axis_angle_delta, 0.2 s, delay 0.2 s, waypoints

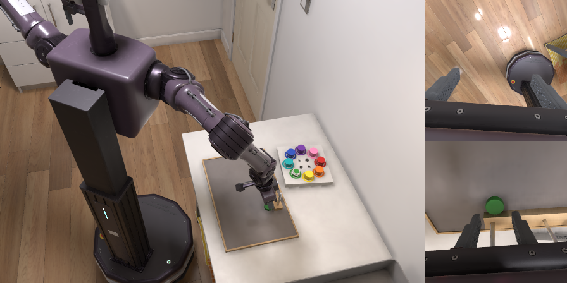R 86 -574 62, 15 -21 -97, 81 59 0, 47. L 438 421 343, 0 0 -100, 0 -100 0, 110. Base. Camera -689 -643 1302, 59 23 -77, 38 -92 2

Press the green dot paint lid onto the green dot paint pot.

right position: 0.0 0.0 -1.5; rotation: -0.84 -0.47 0.28 0.2
left position: -0.1 0.1 0.0; rotation: -0.43 -0.89 0.14 0.1
base: 0.0 0.0 0.0
